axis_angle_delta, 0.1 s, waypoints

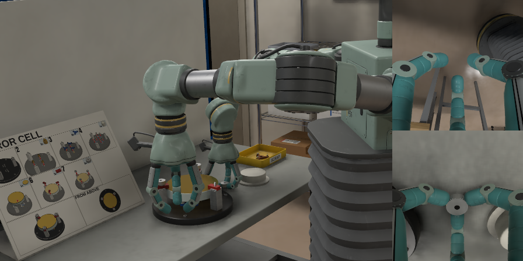R 406 -333 1, 0 0 -100, -98 -22 0, 21, tips 0 -20 132, 16 9 132, -15 8 132. L 534 263 210, 0 0 -100, 0 -100 0, 29, tips 0 23 146, 20 -11 147, -19 -11 147. Base. Camera 491 1294 647, 0 -96 -27, -100 2 -6

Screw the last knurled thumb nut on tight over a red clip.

right position: 0.0 0.0 0.1; rotation: -0.06 0.04 -1.00 0.6; gripper: 0.6; thumb: 0.0 0.5 -0.2; index: -0.7 -0.3 -0.4; middle: 0.7 -0.4 -0.5
left position: 0.0 0.0 0.0; rotation: -0.90 -0.44 0.01 0.2; gripper: 3.0; thumb: 0.0 0.0 0.0; index: 0.0 0.0 0.0; middle: 0.0 0.0 0.0
base: 0.0 0.0 0.1
